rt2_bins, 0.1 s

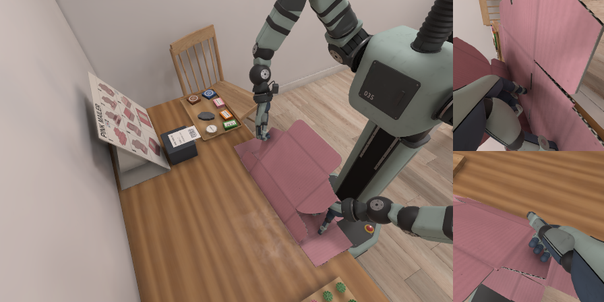R 393 -132 950, -47 64 -61, 80 1 -60, 0, tips 54 81 67, 20 68 88, 4 71 93, -11 65 88. L 428 133 809, 65 -1 -76, 0 100 -2, 57, tips 10 8 103, 13 -88 104, 5 -37 63, -8 -34 56. Base. Camera 769 311 1528, -25 -60 -76, -89 45 -6

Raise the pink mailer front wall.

0 123 128 123 128 127 128 255 128 128 128 128 128 128 128 128 128 128 128 128 128 128 128 128 128 128 121 128 128 128 128 129 128 128 128 128 128 128 128 128 128 128
